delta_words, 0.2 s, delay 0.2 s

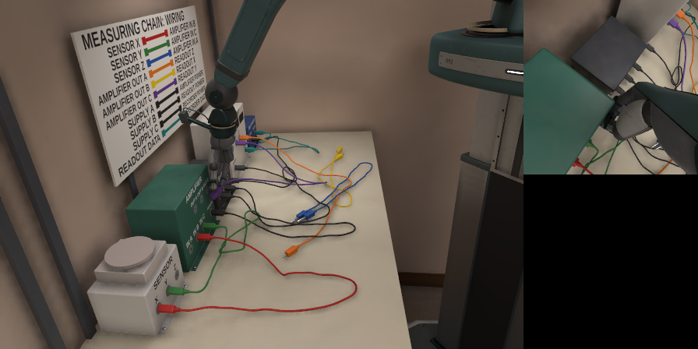R -159 453 874, -23 80 -56, 14 60 79, 0, tips 15 44 122, 24 48 122, 8 64 126. Base. Camera 567, -4 44 90, 100 9 0

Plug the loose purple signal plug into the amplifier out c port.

R left 1 tipaway 0t504527484i497490495m497474487 B500500500
